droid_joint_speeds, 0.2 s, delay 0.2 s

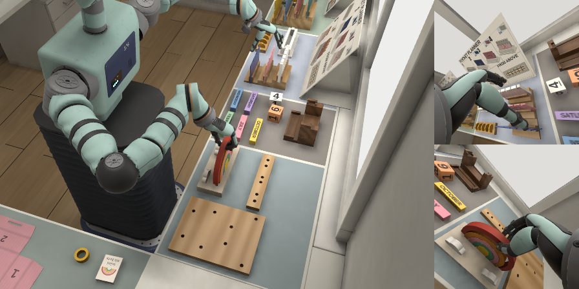R joints 83 58 -68 125 85 -99 114, 471 -102 133, -3 3 -100, 100 7 -3, 11, tips 14 29 104, 19 54 104, 3 53 103. L joints 76 86 -56 123 99 -109 122, 489 320 197, 0 0 -100, -85 -52 0, 81, tips 13 10 103, 18 -89 104, 3 -90 105. Torso joints 230. Base. Camera 710 -839 1016, -22 62 -75, 95 32 -1

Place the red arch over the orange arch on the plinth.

[-0.06, -0.01, -0.02, 0.01, -0.08, 0.02, 0.01, 1.00, 0.000, 0.000, 0.000, 0.000, 0.000, 0.000, 0.000, 0.000, 0.000, 0.00, 0.00, 0.00, 0.00, 0.00, 0.00, 0.00, 0.00, 0.000, 0.000, 0.000, 0.000, 0.000, 0.000, 0.000, 0.000, 0.000, 0.000, 0.000, 0.000, 0.00]
